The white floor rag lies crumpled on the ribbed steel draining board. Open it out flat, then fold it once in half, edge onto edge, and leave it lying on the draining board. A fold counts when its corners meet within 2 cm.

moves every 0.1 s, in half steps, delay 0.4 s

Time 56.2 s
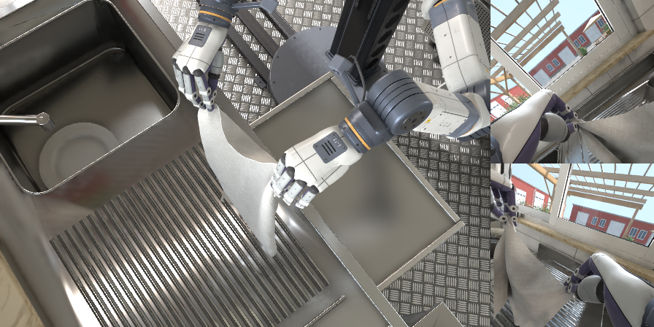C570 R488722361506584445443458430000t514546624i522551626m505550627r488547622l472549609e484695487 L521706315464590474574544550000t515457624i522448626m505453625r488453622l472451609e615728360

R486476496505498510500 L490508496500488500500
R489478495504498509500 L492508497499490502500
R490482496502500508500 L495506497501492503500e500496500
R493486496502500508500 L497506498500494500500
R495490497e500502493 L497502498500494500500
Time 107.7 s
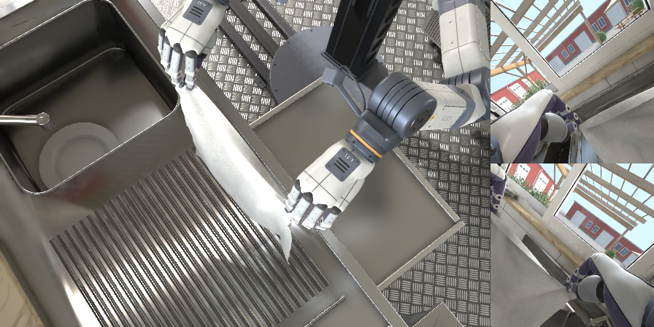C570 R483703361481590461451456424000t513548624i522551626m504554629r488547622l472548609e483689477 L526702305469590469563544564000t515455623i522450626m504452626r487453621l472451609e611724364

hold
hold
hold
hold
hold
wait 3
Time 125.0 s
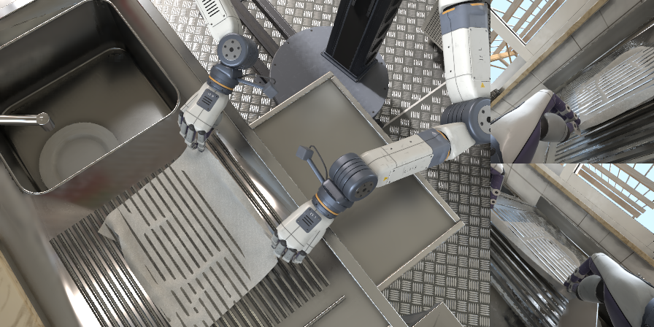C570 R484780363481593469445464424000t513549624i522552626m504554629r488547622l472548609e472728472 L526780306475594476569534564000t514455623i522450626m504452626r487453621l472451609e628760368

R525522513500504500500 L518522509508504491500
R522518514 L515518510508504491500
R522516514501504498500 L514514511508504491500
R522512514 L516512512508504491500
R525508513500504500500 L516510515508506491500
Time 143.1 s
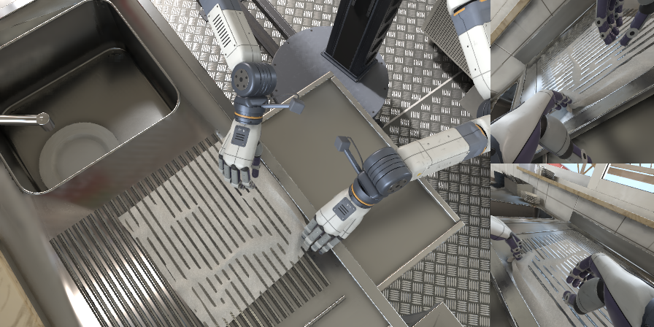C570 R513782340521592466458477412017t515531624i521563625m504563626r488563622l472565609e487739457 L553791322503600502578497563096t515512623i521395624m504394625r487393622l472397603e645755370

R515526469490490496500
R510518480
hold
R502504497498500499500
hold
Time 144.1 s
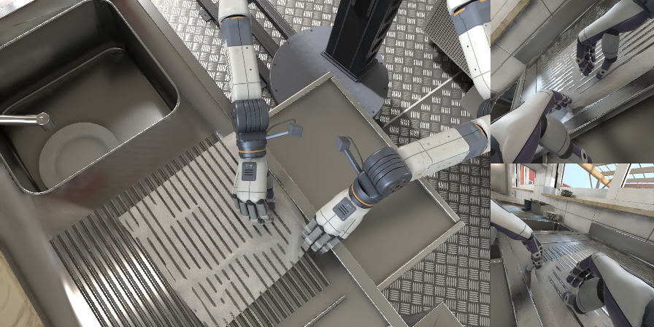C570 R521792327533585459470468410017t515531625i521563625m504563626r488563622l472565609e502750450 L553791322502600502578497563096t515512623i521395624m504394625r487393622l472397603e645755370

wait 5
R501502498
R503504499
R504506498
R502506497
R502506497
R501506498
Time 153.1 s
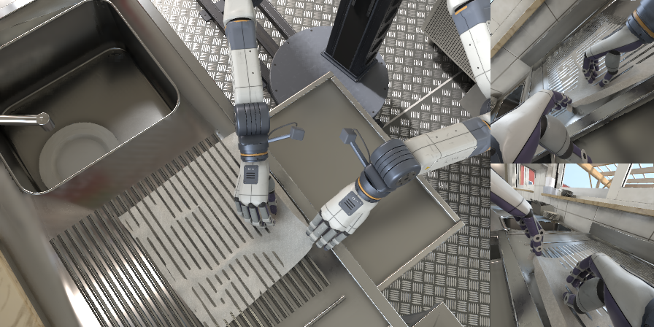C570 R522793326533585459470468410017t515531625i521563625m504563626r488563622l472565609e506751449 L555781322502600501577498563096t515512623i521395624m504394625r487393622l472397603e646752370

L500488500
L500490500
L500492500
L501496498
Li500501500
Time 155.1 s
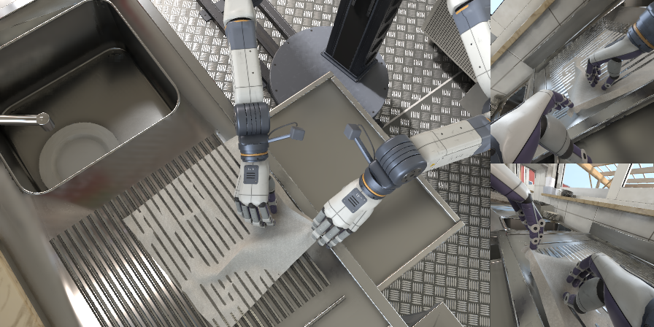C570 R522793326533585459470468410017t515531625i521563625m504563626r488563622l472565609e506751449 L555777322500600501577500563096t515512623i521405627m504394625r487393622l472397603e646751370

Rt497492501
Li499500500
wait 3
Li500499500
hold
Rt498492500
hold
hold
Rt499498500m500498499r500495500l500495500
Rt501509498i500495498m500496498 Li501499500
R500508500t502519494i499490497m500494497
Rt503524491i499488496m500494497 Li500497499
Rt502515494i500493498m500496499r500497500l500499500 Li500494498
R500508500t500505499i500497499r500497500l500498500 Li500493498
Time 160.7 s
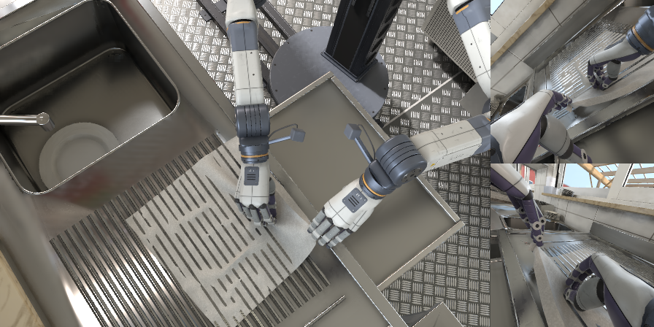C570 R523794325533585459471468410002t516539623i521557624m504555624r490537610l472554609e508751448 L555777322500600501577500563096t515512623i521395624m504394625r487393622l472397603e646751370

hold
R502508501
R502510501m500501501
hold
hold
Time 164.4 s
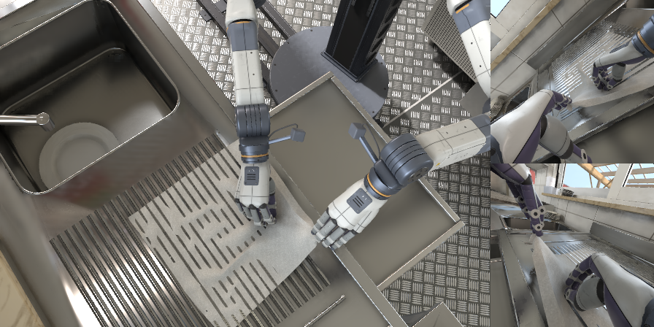C570 R523794325533585459471468410002t516539623i521557624m504555624r490537610l472554609e507751448 L556772320501600500577500563096t515512623i521394624m504394625r487393622l472397603e646749369

L499500497500502500500
hold
hold
hold
R500506500t499489502i500507501m500510501r498517509l500508500
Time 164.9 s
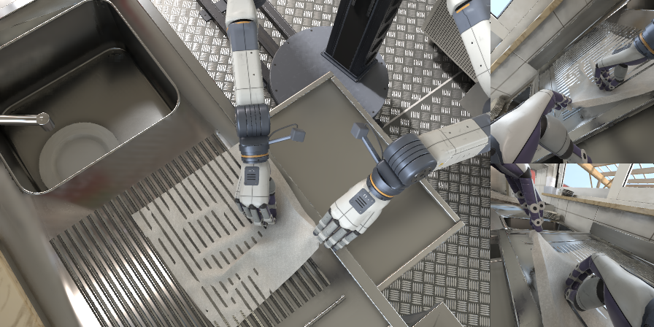C570 R523794325533585459471468410002t516539623i521557624m504555624r490537610l472554609e507751448 L557771320500600500578500563096t515512623i521394624m504394625r487393622l472397603e645749369

R500500500t499474501i500519501m500519501r497537512l500520501
R500488500503502499500t499470501m500519500r497532509
R501480503503504499500t498471499m500513500r500521504l499515500 Li500501500
R501472506t498479499m500505500r500510500l501508499
R500466507502506501500t498489498m500501500r501505500
R504462505502508501500t500506501r500502500 Li500499500
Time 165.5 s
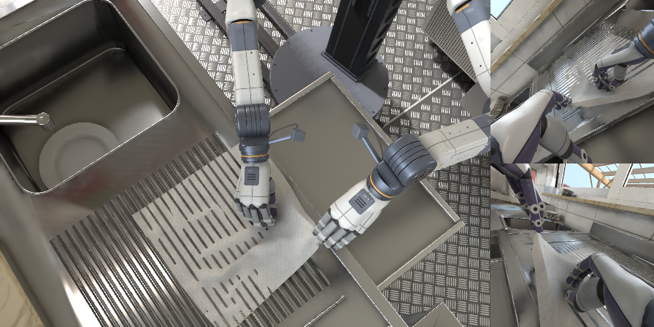C570 R523793325533585459471468410025t517529624i521569626m504569625r487562621l472568610e507750448 L557771319500600500578500563096t515512623i521394624m504394625r487393622l472397603e645749369

R512460503503508502500t500512502
R518462505504508500500
R523464505504510500500t501506500
R525468506504510500500
R526474504503508502500
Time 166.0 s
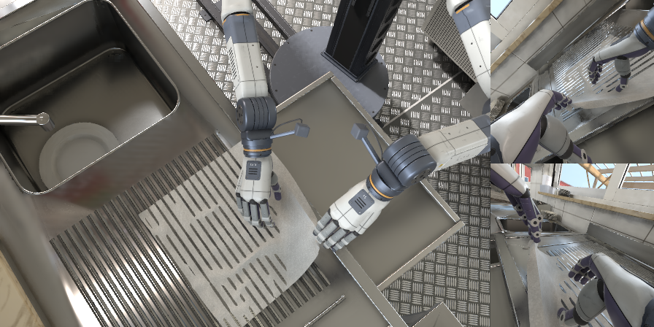C570 R523786326531586459466470411053t514508624i521576625m504576625r488577622l473579609e503744449 L557771319500600500578500563096t515512623i521394624m504394625r487393622l472397603e645749369

R519482503
R513490501502502501500
hold
hold
hold
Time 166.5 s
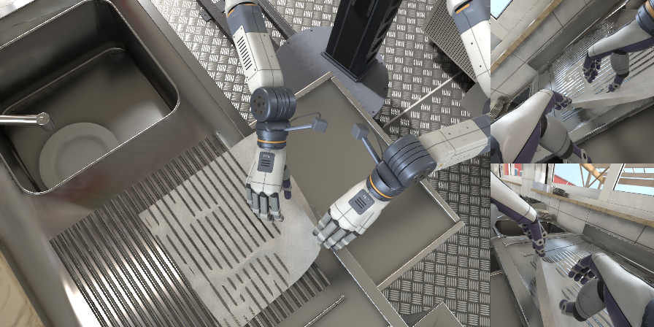C570 R529778328527588460460472413044t515517624i521576625m504576625r487577622l473579609e503738448 L557771319500600500578500563096t515512623i521394624m504394625r487393622l472397603e645749369

R503498499 L502500501501500503500
R505498496501502498500 L503502499504500505500
R508496495500504496500 L502502497507498507500
R511494493502508494500 L502502497512500510500
R514492492501510491500 L502500497518500513500
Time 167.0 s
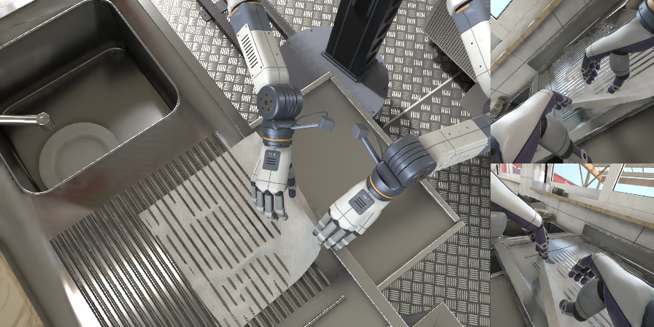C570 R530777328527588460460473413044t515517624i521576625m504576625r487577622l473579609e504738448 L557771319500600500578500563096t515512623i521394624m504394625r487393622l472397603e646749369

R519492493501512491500 L505502496520500517500
R523494493499512490500 L503502495523498519500e510500504
R520498494500512488500 L502502497525498521500
R513500494501510491500 L502502497523500519500
R506502494500506496500 L502504497520500517500
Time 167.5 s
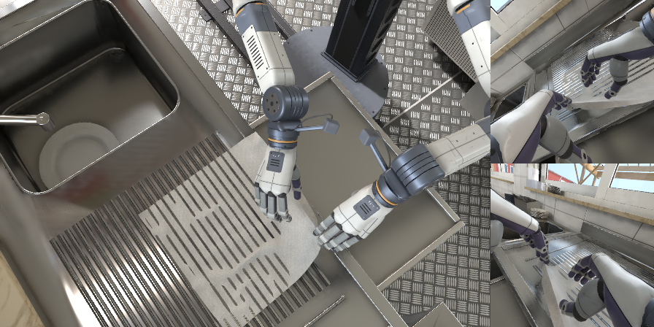C570 R533776326529587459452476415044t515517624i521576625m504576625r487577622l473579609e507737446 L557771319490599511578500563096t515512623i521394624m504394625r488393622l472397603e647750370

R502500497 L501502498512500510500
R503500499 L500500500
hold
hold
hold
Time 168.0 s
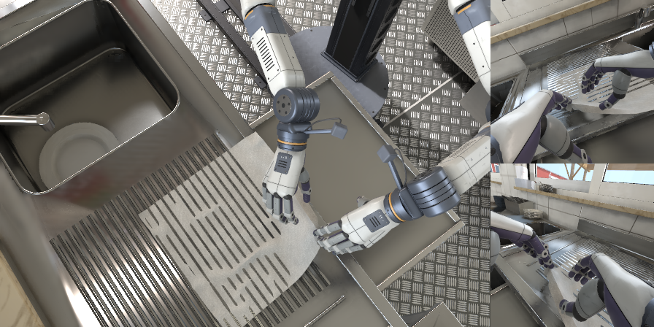C570 R536775325531585457445479419044t515517624i521576625m504576625r487577622l473579609e511737445 L557772319476593528577501563096t515512623i521394624m504394625r488393622l472397603e648751370

hold
R502502504
R505506508
R509514513
R514520516
R514526516502500501500
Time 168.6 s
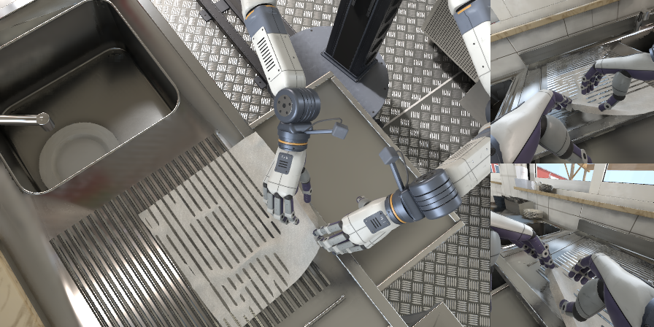C570 R537775325531585457446479419044t515517624i521576625m504576625r487577622l473579609e510737445 L557772319476593528577501563096t515512623i521394624m504394625r488393622l472397603e648751370

R510530514
R505532508
R502532504
R498532499
R498532496
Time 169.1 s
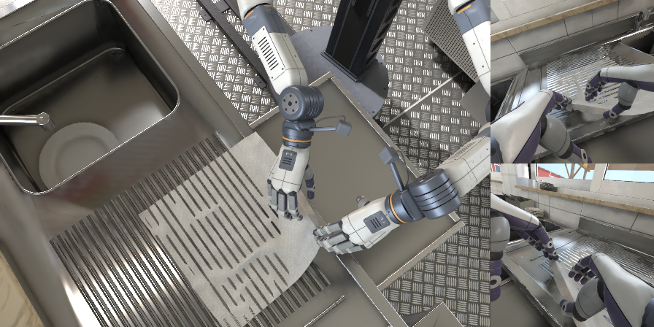C570 R539780328531585458446479419044t515517624i521576625m504576625r487577622l473579609e508739446 L557772319476593528577501563096t515512623i521394624m504394625r488393622l472397603e648751370

R498524496
R499514497
hold
hold
hold
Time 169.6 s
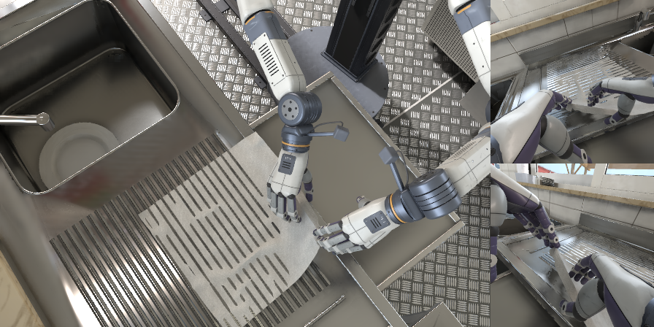C570 R539788328531585458446479419044t515517624i521576625m504576625r487577622l473579609e509743446 L557772319476593528577501563096t515512623i521394624m504394625r488393622l472397603e648751370

Rt500504500i500495500m500495500r500495500l500496500
hold
Rt500504500i500495500m500495500r500495500l500496500
Rt500504500i500495500m500495500r500495500l500496500
Ri500495500m500496500r500495500l500496500
Rt500504500i500495500m500495500r500495500l500495500
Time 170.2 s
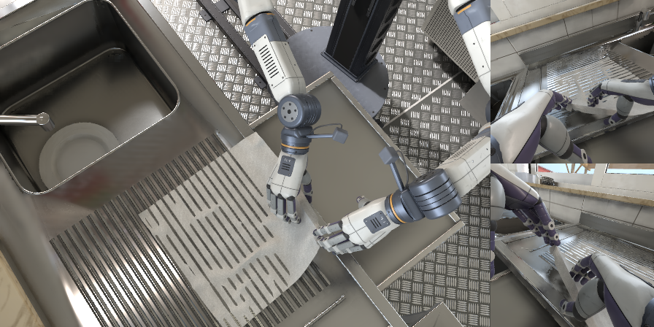C570 R539788328531585458446479419038t515520624i521572625m504573625r487573622l473576609e509743446 L557772319476593528577501563096t515512623i521394624m504394625r488393622l472397603e648751370

Rt499504500i500495500m500495500r500495500l500495500
Rt499504500i500495500m500495500r500495500l500495500
Rt500504500i500494500m500495500r500494500l500495500
Rt500504500i500494500m500495500r500494500l500495500
Rt500504500i500494500m500495500r500494500l500495500
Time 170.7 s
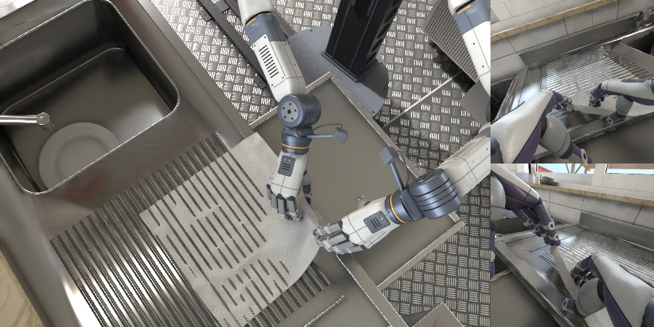C570 R539788328531585458446479419025t515525624i521565626m504565625r487565622l473569609e509743446 L557772319476593528577501563096t515512623i521394624m504394625r488393622l472397603e648751370

Rt500504500i500494500m500495500r500494500l500495500
Rt500504500i500494500m500495500r500494500l500495500
Rt500505500i500493499m500495500r500494500l500494500
Rt500505500i500493499m500495500r500494500l500494500
Rt500505500i500494499m500495500r500495500l500494500
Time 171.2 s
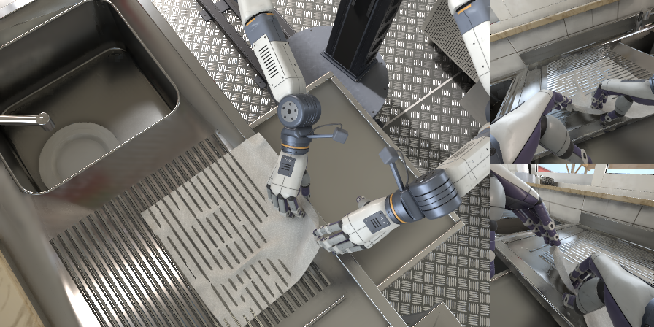C570 R539788328531585458446479419011t515531624i521556626m504557625r487556622l472561609e509743446 L557772319476593528577501563096t515512623i521394624m504394625r488393622l472397603e648751370

Rt500505500m500495500l500494500
Rt500506500m500495500
Rt500507500
Rt500508500 Li501499500
Rt501515495i499492497m500496498
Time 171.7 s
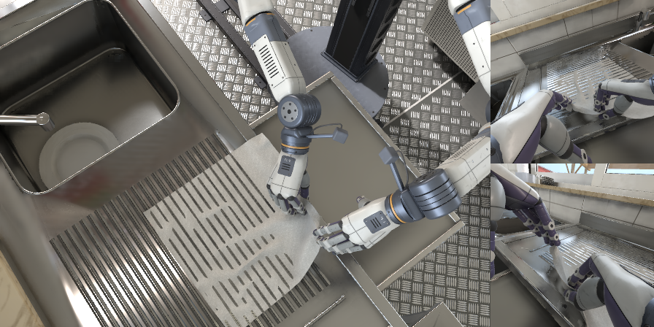C570 R539788328531585458446479419000t515536625i521549625m504550625r487548622l472551610e509743446 L557772319476593528577501563096t515512623i521395624m504394625r488393622l472397603e648751370

Rt503526489i498487494m501493496
Rt504535484i498483492m501491495
Ri498483492
Li499499499
hold
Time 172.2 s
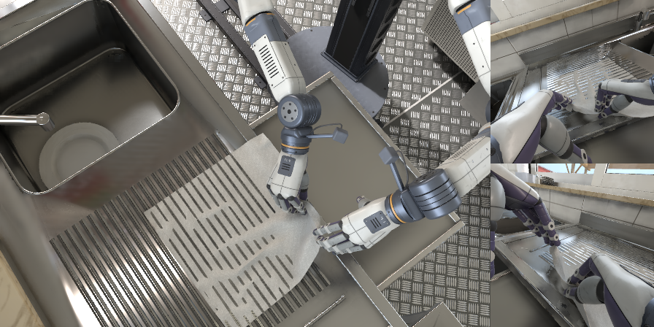C570 R539788328531585458446479419000t515538626i521549625m504547626r487547622l472549609e509743446 L557772319476593528577501563096t515512623i522395625m504394625r488393622l472397603e648751370

hold
hold
hold
Li501496499
hold
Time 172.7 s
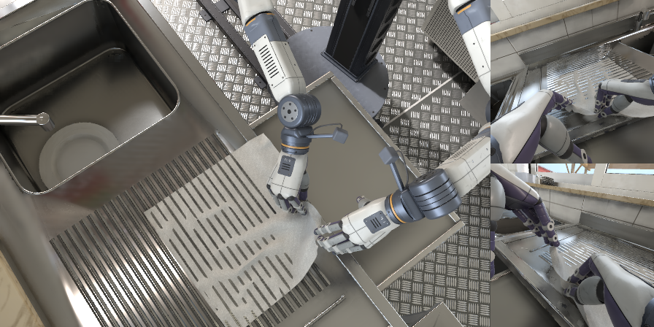C570 R539788328531585458446479419000t515540626i521549625m504547626r487547622l472549609e509743446 L557772319476593528577501563096t515512623i520398625m504394625r488393622l472397603e648751370

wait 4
Li500499499
hold
hold
Li500497499
hold
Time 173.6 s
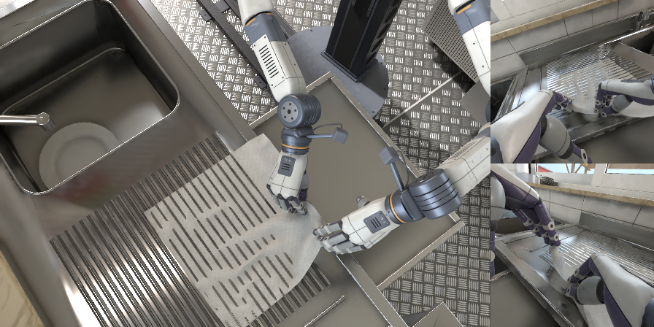C570 R539788328531585458446479419000t515540626i522549625m504547626r487547622l472549609e509743446 L557772319476593528577501563096t515512623i521395625m504394625r488393622l472397603e648751370

hold
hold
hold
hold
hold
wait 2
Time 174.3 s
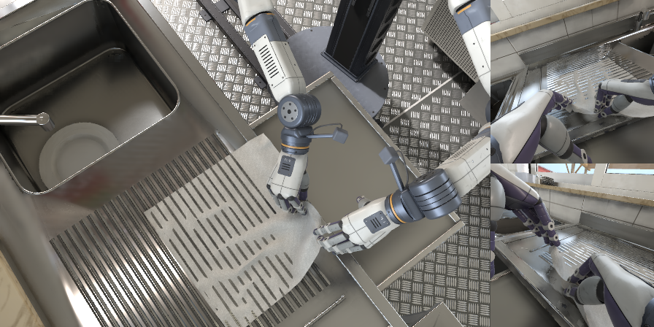C570 R539788328531585458446479419000t515540626i522549625m504547626r487547622l472549609e509743446 L557772319476593528577501563096t515512623i521396625m504394625r488393622l472397603e648751370

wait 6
L502498497
L503494495
L504492493
L503492495i500498499
L503492492i500497499
L503492492
R498502499 L503492492i499495498
L503490492i499495498
L504488490i499494498
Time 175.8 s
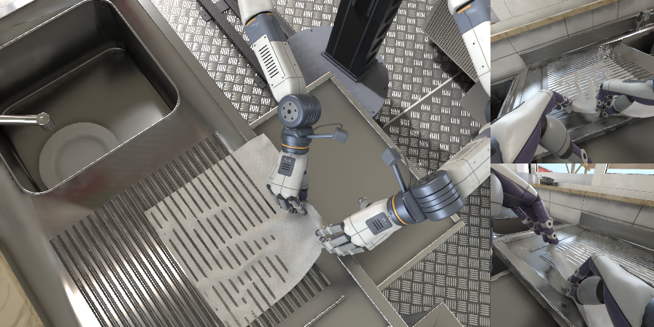C570 R539788328531585458446479419000t515540626i522550625m504547626r487547622l472549609e509743446 L558770318476593529578500563096t515512623i521398625m504394625r488393622l472397603e647750370

L502488489
R499504502 L504488490i498492497
L504486490i498492497
R500500500500500500500 L500500500500500500500i498491496
L501502503499498502500i497491496
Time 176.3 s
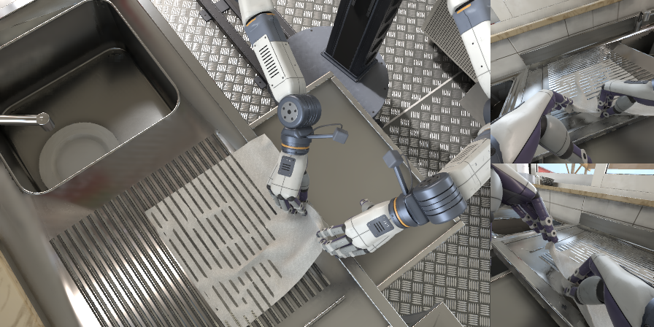C570 R539788328531585458446479419000t515541625i522550626m504547626r487547622l472549609e509743446 L558769317477593529578500563096t515512623i522397625m504394625r488393622l472397603e646750369

hold
L501496498
hold
hold
hold
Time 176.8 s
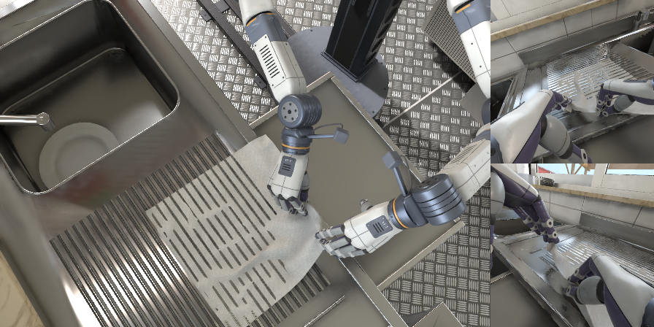C570 R539787328531585458446479419000t515541625i522550626m504547626r487547622l472549609e510743446 L558769317478593530578499562096t515512623i520394624m504394625r488393622l472397603e646750370

hold
Li500493497
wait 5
L492498490498498503500t500490501i500503500m500506500r500505500l500504502
L482500484i500505501
L472502480499496502500t500492501i500504500m500506500r500504500l500505502
L471506482t500494500i500499499m500506500r500504500l500505502
L473506483t500494500i500496498m500506500r500504500l500505502
L473506483t500494500m500506500r500504500l500506501
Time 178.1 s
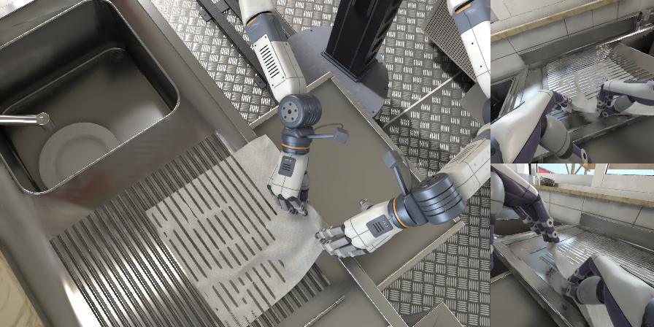C570 R539787328531585458446479419000t515541625i522550626m504547626r487547622l472549609e510743446 L557769316476593529578500563094t515506624i521399626m504397625r488396622l472400605e644750369

L472504485t500494500m500505500r500504500l500505501
L472506485499498502500t500494500m500505500r500504500l500502500
L481504488t500495500i499487497m500505500r500504500l499499499
Lt500495500m500505500r500504500l499497498
Lt500495500m500505500r500505500l499497498
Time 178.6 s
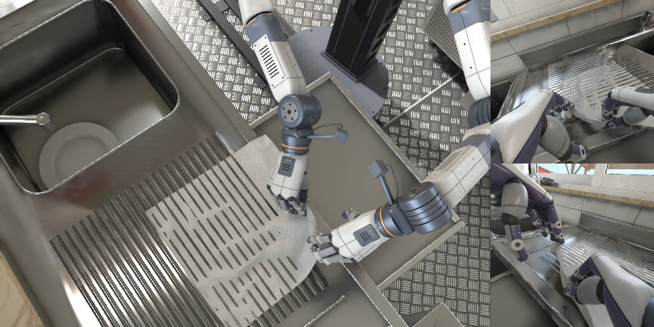C570 R539788328531585458446479419000t515541625i522550626m504547626r487547622l472549609e510743446 L550771312476593529577500563074t515496624i521408628m504407625r488402622l473414610e636751367

Lt500495500m500505500r500505500l499495498
Lt500496500m500505500r500505500l499492498
L500494496t500496500m500505500r500505500
Lt500497500m500505500r500505500
Lt500497500i499489497m500505500r500505500
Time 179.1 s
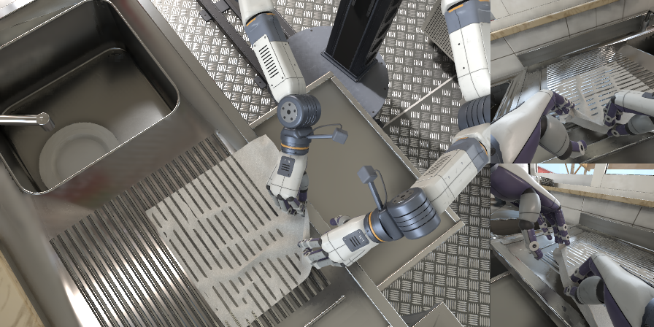C570 R539787327531585457445479419000t515541625i522551626m504548626r487547622l472549609e510743446 L547772311476593529577500563063t515488624i522407628m504414625r488410622l474418611e633752367

Lt500497500m500505500r500505500
Lm500505500r500505500
Lt500498500m500505500r500505500
Lt500503500m500505500r500505500
Lm500505500r500505500
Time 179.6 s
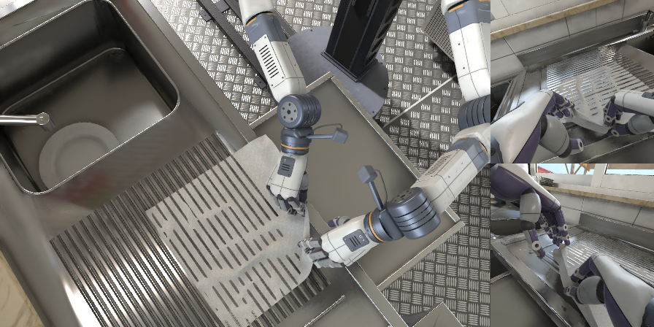C570 R539787327531585457445479419000t515541625i522551626m504548626r487547622l472549609e510743446 L547772311476593529577500563053t515483624i522407628m504422625r488418622l472410609e633752367

Lm500505500r500505500
Lm500505500r500505500
Lm500505500r500505500
Lm500505500r500505500
Lm500505500r500505500
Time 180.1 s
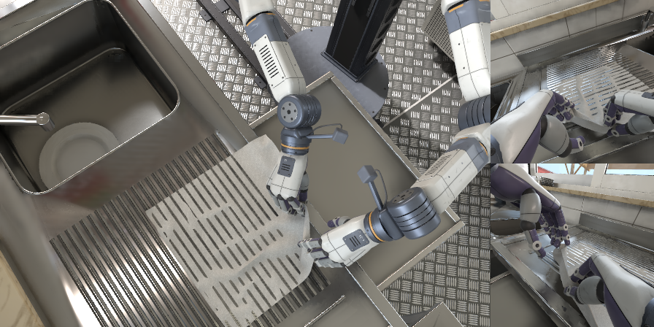C570 R539787327531585457445479419000t515541625i522551626m504548626r487547622l472549609e510743446 L547772311476593529577500563050t515484624i522407628m504430625r488425622l472410609e633752367

Lm500505500r500505500
Lm500505500r500505500
Lm500505500r500505500
Lm500505500r500505500
Lm500505500r500505500
